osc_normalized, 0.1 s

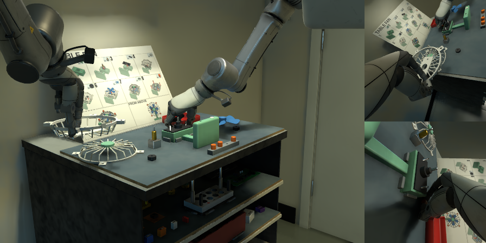R 687 -81 15, 46 -19 -87, 38 93 0, 0, tips 18 41 122, 18 68 124, 7 47 80, -11 43 71. L 521 345 132, 0 0 -100, -77 64 0, 7, tips 16 -33 134, 17 -66 135, 7 -48 67, -11 -47 60. Camera -245 675 346, 75 -62 -25, -64 -77 -2

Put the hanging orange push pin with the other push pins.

[0.000, 0.000, 0.000, 0.000, 0.000, 0.000, 1.00, 0.000, 0.012, -0.002, 0.000, -0.010, -0.004, 0.000, 0.000, -0.006, 0.000, 0.000, -0.006, 0.002, -0.001, 0.000, 0.000, 0.000, 0.000, 1.00, 0.000, 0.000, 0.000, 0.000, 0.000, 0.000, 0.000, 0.000, 0.000, 0.000, 0.000, 0.000]
